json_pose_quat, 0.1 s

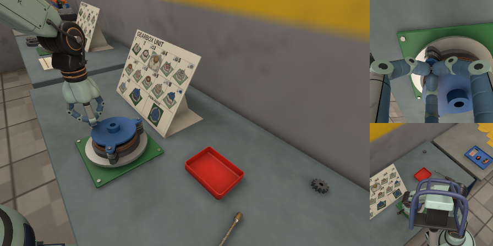R 237 255 88, 0 0 -100, 96 -28 0, 4, tips 0 -10 133, 9 5 133, -9 6 132. Base. Camera 350 -281 465, 28 73 -62, 94 -33 3
{"arm": {"position": [0.237, 0.255, 0.088], "rotation": [0.001, 0.799, 0.602, 0.001], "gripper": 0.004, "thumb": [0.000, -0.010, 0.133], "index": [0.009, 0.005, 0.133], "middle": [-0.009, 0.006, 0.132]}, "base": [0.000, 0.000, 0.000]}

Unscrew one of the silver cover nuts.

{"arm": {"rotation": [0.001, 0.626, 0.780, 0.001], "gripper": 0.000, "thumb": [0.000, -0.005, 0.130], "index": [0.001, 0.001, 0.127], "middle": [-0.003, 0.001, 0.127]}}
